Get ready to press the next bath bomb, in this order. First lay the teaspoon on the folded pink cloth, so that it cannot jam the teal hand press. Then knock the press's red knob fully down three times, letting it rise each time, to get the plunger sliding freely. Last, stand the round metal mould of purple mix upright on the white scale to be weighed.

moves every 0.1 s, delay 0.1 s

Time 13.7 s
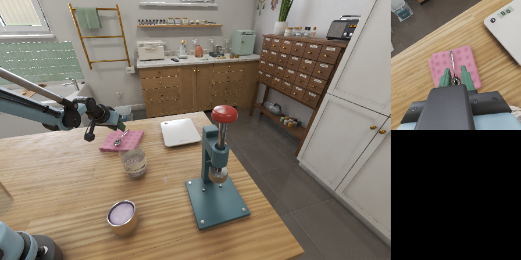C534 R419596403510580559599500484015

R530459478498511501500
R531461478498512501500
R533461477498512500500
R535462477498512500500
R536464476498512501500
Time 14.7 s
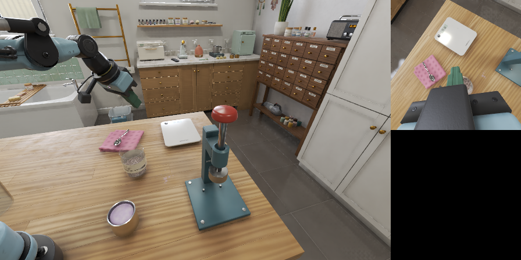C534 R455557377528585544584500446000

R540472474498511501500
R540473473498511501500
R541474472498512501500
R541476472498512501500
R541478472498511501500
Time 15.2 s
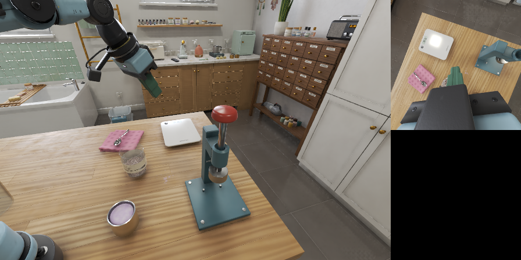C534 R476543362534588534571500429000

R542480472498511502500
R543481471498512502500
R544483470498512501500
R544486469498511501500
R544489469499511502500
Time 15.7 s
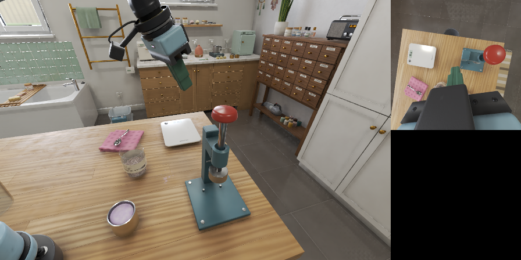C534 R499533346536590524555500416000

R543492470499511502500
R541495471499511501500
R532498477499507500500
R522500485499504500500
R511500493
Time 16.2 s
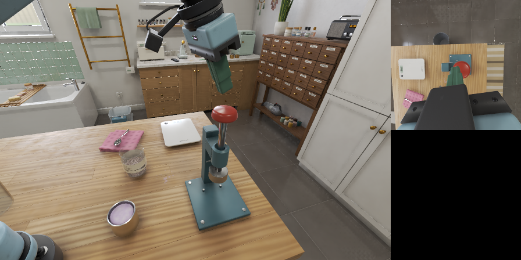C534 R517531333537591517542500409000

R504500497
hold
hold
R501523501
R501547501
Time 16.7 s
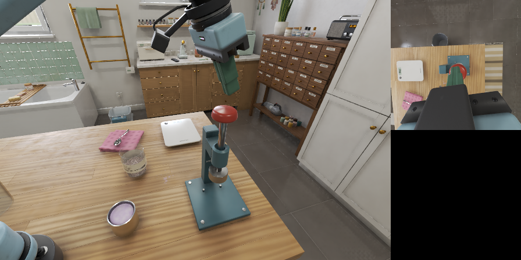C534 R519534333537591517541500409000

R500557500
R500547500
R500535500
R501522500
hold
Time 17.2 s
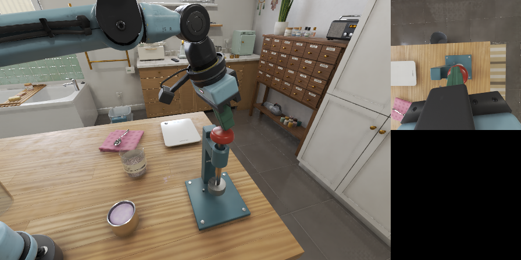C534 R519554333538591517541500409000

R500487500
R499458499
R498445499
R498452499
R499477500
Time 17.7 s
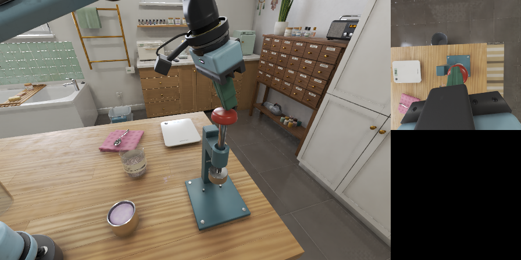C534 R518535332537591517541500409000

R501516500
R502545501
R501553500
R501543501
R502531501
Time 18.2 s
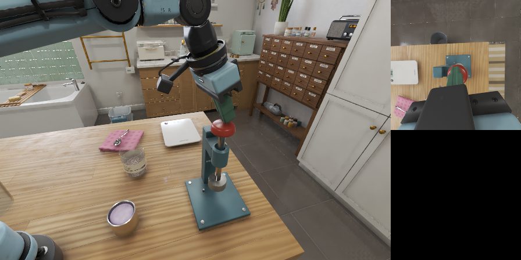C534 R518551332538591517541500409000

R502518501
R501503501
R500475500
R499450500
R499447500
